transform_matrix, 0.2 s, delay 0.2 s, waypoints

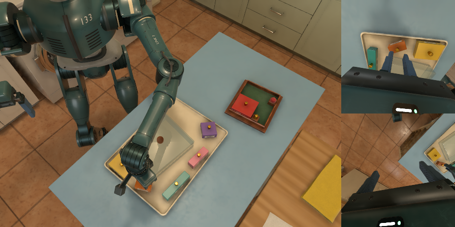R 420 -190 1129, 0 0 -100, 0 100 0, 110. L 606 125 887, -1 0 -100, -87 -49 0, 27. Base. Camera 876 150 1737, -50 14 -86, 25 97 1
right matrix: -1.000 0.002 0.001 0.420 0.002 1.000 0.000 -0.190 -0.001 0.000 -1.000 1.129; gripper: 0.110
left matrix: 0.488 -0.873 -0.005 0.606 -0.873 -0.488 0.002 0.125 -0.004 0.003 -1.000 0.887; gripper: 0.027
base: 0.000 0.000 0.000

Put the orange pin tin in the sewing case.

right matrix: -1.000 0.002 0.000 0.420 0.002 1.000 0.000 -0.190 0.000 0.000 -1.000 1.129
left matrix: 0.489 -0.872 0.002 0.609 -0.872 -0.489 0.001 0.122 0.001 -0.002 -1.000 0.873
